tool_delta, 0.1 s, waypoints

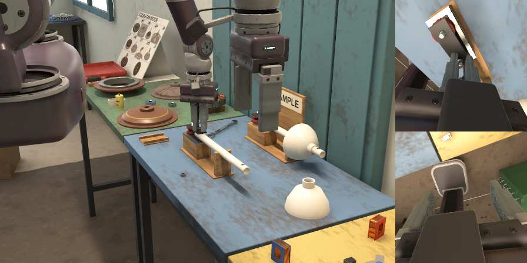R 83 235 712, 0 100 0, 27 0 -96, 94. L -3 455 1266, 0 100 -1, 96 -1 -28, 13. Camera 1368, -1 35 94, 100 2 0

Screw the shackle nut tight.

R500500500500500500500 L501500500500500503497
